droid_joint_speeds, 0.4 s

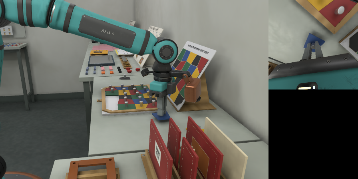R joints -16 9 101 0 70 38, 707 184 33, 0 0 -100, 38 92 0, 13. Camera 744 -624 383, -16 94 -31, 99 17 -1

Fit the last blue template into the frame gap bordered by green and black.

[-0.30, -0.23, 0.17, -0.01, 0.06, -0.80, 1.00]
